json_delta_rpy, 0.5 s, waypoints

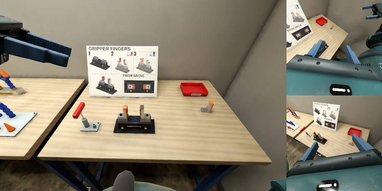R 263 -337 382, 82 36 -45, 45 -89 10, 110. L 365 117 387, 21 -85 -48, -95 -29 11, 72. Base. Head -8 39. Camera 114 -11 469, 77 -10 -63, -13 -99 0

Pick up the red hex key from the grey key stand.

{"right": {"position": {"x": 0.1, "y": -0.1, "z": 0.1}}, "left": {"position": {"x": 51.5, "y": 36.9, "z": -80.1}, "rotation": {"roll": 21.8, "pitch": 13.7, "yaw": 24.5}, "grip": 0.51}, "base": {"forward": -0.3, "left": 0.0, "turn_left": 0.0}, "head": {"pan": -0.2, "tilt": -0.1}}
